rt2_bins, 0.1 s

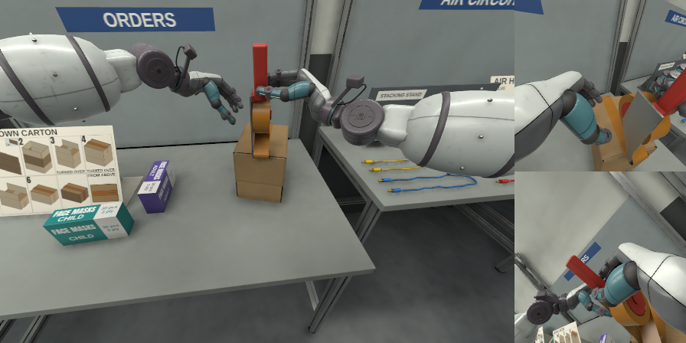R 781 -19 417, 14 99 -7, 95 -12 29, 15, tips 24 41 153, 28 78 154, 6 75 153. L 857 72 323, 0 -62 -79, -99 13 -10, 68, tips 21 -13 153, 30 -102 155, 6 -102 154. Base. Head 0 38. Camera 240 -1 565, 79 0 -62, 0 -100 0

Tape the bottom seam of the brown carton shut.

0 128 128 128 128 128 128 254 128 128 128 128 128 128 128 128 128 125 130 138 122 128 128 108 128 128 128 128 128 128 128 128 128 128 128 128 128 128
